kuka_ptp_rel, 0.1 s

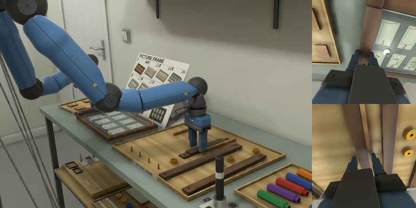R joints 13 28 67 0 -94 -13, 587 -333 884, 0 0 -100, 0 -100 0, 44. L joints 14 8 98 0 -106 -15, 473 310 899, 0 0 -100, -2 -100 0, 30. Torso joints 761. Base. Camera -209 -1311 1470, 51 80 -31, 83 -55 -5

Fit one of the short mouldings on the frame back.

L: PTP_REL {A1 -0.05, A2 -0.02, A3 -0.25, A4 -0.01, A5 0.26, A6 0.05}
L: GRIP(0.2)
